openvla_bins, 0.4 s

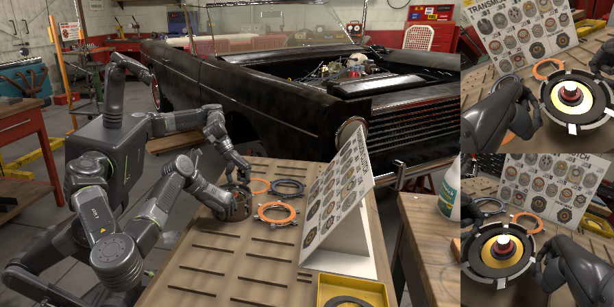R -18 187 1050, 13 73 67, 96 9 -28, 0, tips 17 41 106, 19 51 107, 7 44 69, -10 41 61, -21 40 55. L 27 124 1190, -7 99 8, -96 -9 27, 0, tips 17 -41 106, 20 -50 107, 7 -44 68, -10 -42 60, -21 -41 54. Base. Camera 642, -3 -92 -40

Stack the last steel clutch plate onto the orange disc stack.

128 119 124 127 128 126 0 128 128 128 128 128 128 128 128 128 128 128 128 128 128 128 128 119 124 127 130 124 0 128 128 128 128 128 128 128 128 128 128 128 128 128 128 128 128 128 128
